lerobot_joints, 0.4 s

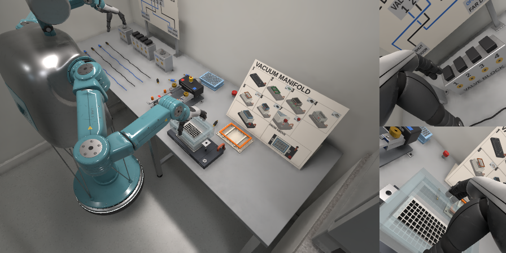R joints 110 130 -104 130 76 -53 9, 298 -509 912, 0 1 -100, 99 -12 0, 96, tips 16 -13 122, 21 113 119, 5 112 123. L joints 88 62 -64 117 63 -83 52, 530 280 1013, 0 0 -100, -100 0 0, 96, tips 15 12 123, 21 -106 124, 4 -106 125. Torso joints 252. Base. Camera -162 -914 1636, 48 43 -77, 66 -75 -1
{"right_j1.pos": 110.2, "right_j2.pos": 130.2, "right_j3.pos": -103.7, "right_j4.pos": 130.1, "right_j5.pos": 76.1, "right_j6.pos": -53.0, "right_j7.pos": 9.5, "right_grip.pos": 100, "right_thumb_x.pos": 15.7, "right_thumb_y.pos": -13.4, "right_thumb_z.pos": 121.6, "right_index_x.pos": 21.2, "right_index_y.pos": 113.2, "right_index_z.pos": 119.2, "right_middle_x.pos": 4.6, "right_middle_y.pos": 112.0, "right_middle_z.pos": 123.5, "left_j1.pos": 88.2, "left_j2.pos": 62.0, "left_j3.pos": -64.1, "left_j4.pos": 117.1, "left_j5.pos": 62.7, "left_j6.pos": -83.5, "left_j7.pos": 51.5, "left_grip.pos": 100, "left_thumb_x.pos": 15.2, "left_thumb_y.pos": 12.0, "left_thumb_z.pos": 123.1, "left_index_x.pos": 21.2, "left_index_y.pos": -105.7, "left_index_z.pos": 124.2, "left_middle_x.pos": 4.1, "left_middle_y.pos": -106.2, "left_middle_z.pos": 125.3, "t1.pos": 252.1, "forward.pos": 0.0, "left.pos": 0.0, "turn_left.pos": 0.0}

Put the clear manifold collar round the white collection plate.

{"right_j1.pos": 110.1, "right_j2.pos": 130.6, "right_j3.pos": -105.6, "right_j4.pos": 129.2, "right_j5.pos": 76.8, "right_j6.pos": -50.7, "right_j7.pos": 7.7, "right_grip.pos": 100, "right_thumb_x.pos": 12.1, "right_thumb_y.pos": 6.7, "right_thumb_z.pos": 123.6, "right_index_x.pos": 19.9, "right_index_y.pos": 90.9, "right_index_z.pos": 125.2, "right_middle_x.pos": 4.6, "right_middle_y.pos": 90.1, "right_middle_z.pos": 125.5, "left_j1.pos": 88.2, "left_j2.pos": 62.1, "left_j3.pos": -64.1, "left_j4.pos": 117.2, "left_j5.pos": 62.8, "left_j6.pos": -83.4, "left_j7.pos": 51.6, "left_grip.pos": 100, "left_thumb_x.pos": 15.2, "left_thumb_y.pos": 12.0, "left_thumb_z.pos": 123.1, "left_index_x.pos": 21.2, "left_index_y.pos": -105.7, "left_index_z.pos": 124.2, "left_middle_x.pos": 4.1, "left_middle_y.pos": -106.2, "left_middle_z.pos": 125.3, "t1.pos": 252.2, "forward.pos": -0.3, "left.pos": -0.1, "turn_left.pos": 0.0}
